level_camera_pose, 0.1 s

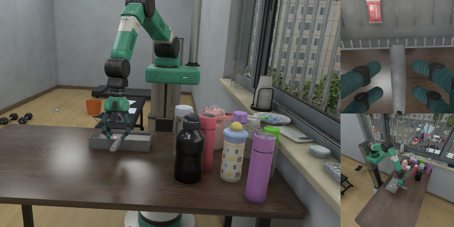R -187 385 990, 0 100 -9, 100 0 -2, 38, tips 18 -27 146, 18 27 147, -18 27 147, -18 -27 147. Camera 1267, 1 28 96, 100 -5 0
R453596498500600491600500498038t500500500i500500500m500500500r500500500

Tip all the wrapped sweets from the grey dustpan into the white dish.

R453597498500600491600500498036i500498500m500498500r500502500
